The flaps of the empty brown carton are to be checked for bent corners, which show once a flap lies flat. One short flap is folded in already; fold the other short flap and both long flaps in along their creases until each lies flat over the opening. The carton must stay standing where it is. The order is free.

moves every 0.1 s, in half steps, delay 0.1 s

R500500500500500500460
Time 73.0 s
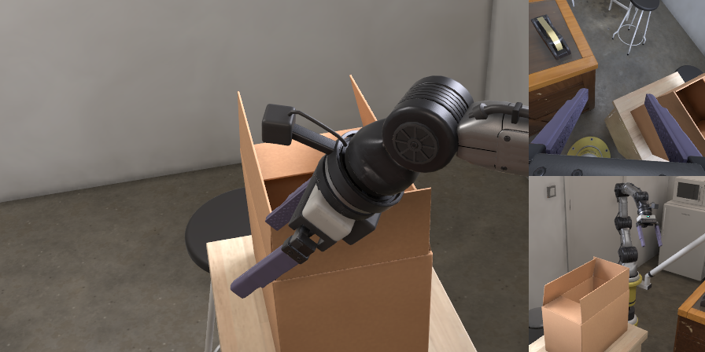C534 R489617388442574534538488592080e588578330

R498502514498502498460
R493508539497506494460
R488512566495510491460
R484516585495510491460
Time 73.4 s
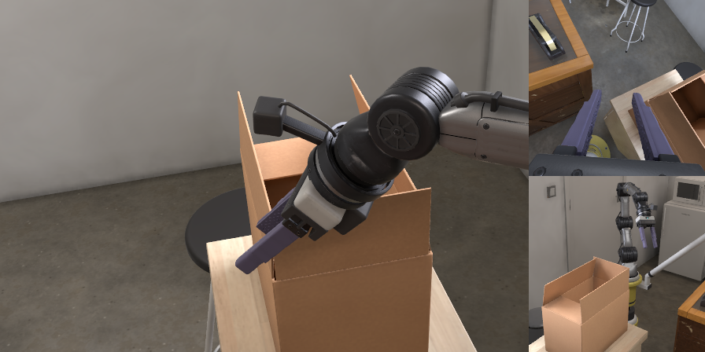C534 R487618396446577534542489590028e580575332

R482518595495512491472
R480518597495512489500
R480518597495512489500
R480518597495512491500
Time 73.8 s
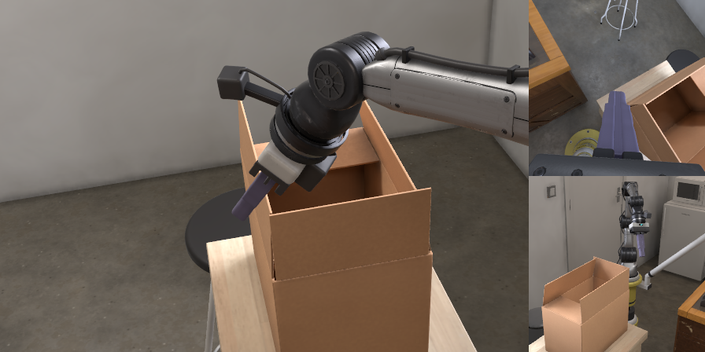C534 R483622417455583534548490587000e562571343

R480518597495512491500
R482516597495512489500
R484516597495512489500
R486518596495512491500
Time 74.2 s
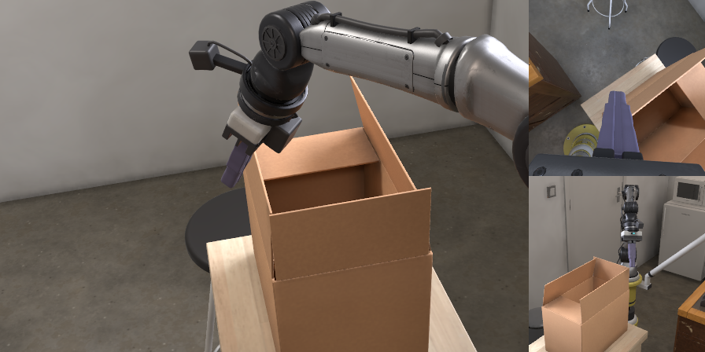C534 R479626439465588533555490583000e547572361

R488518596495512491500
R488516596495512491500
R492516586495510491500
R496514567497510492500
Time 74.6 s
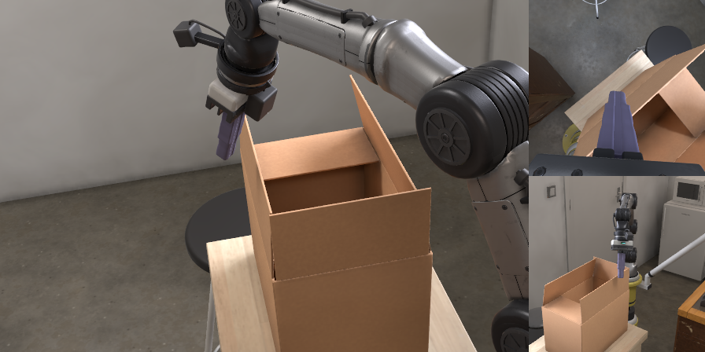C534 R477630459475592531561490579000e535578380

R499508540499508494500
R500502516
R498500502500500500500
hold
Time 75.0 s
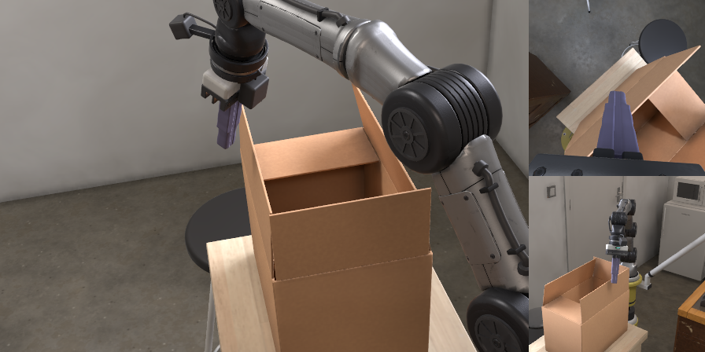C534 R477631464478592531563489577000e532581385

R500500500
hold
R500506500
R502526500
R508544501500502500500
R521542503500504500500
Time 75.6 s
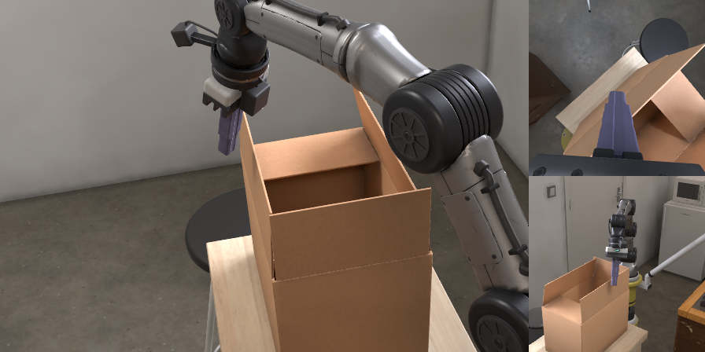C534 R478636464479592531564489576000e532581385

R535530506500506500500
R549516508500510500500
R562510509500512498500
R568516510498514498500
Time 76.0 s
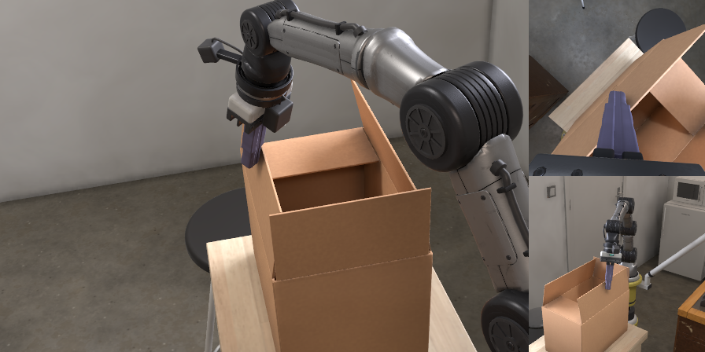C534 R488641466481593533569489572000e537579383

R565530508498514500500
R555544507500512500500
R543550507500508498500
R531546504500506498500
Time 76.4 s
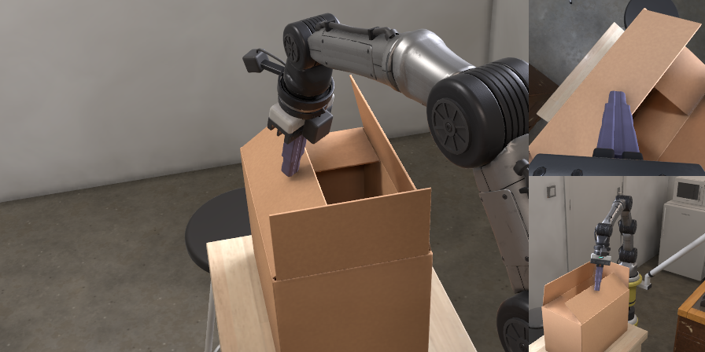C534 R500649468484593533574489566000e541579382

R518538502
R510530503500502500500
R504524501
R502518500
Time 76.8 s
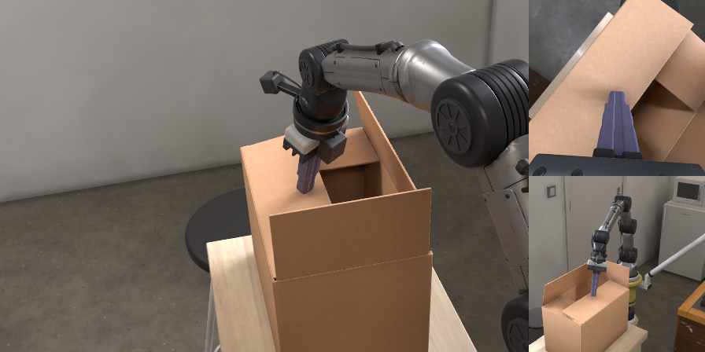C534 R503656468485593534576489564000e541579383

R502514500
R500510500
R500506500
R500506500
hold
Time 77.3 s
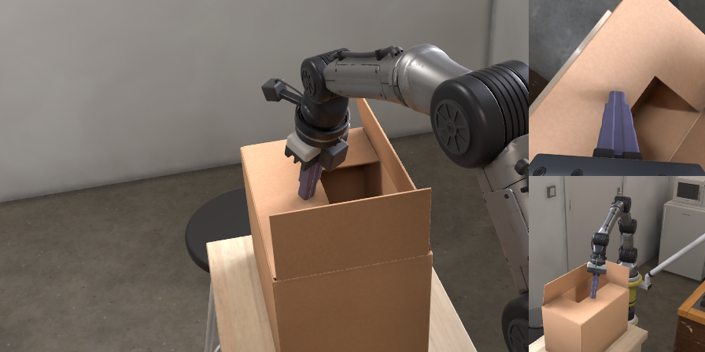C534 R503658468485593534576489564000e541580383

hold
R502480500
R506450501500502500500
R519418504500506500500
R535408506500508500500
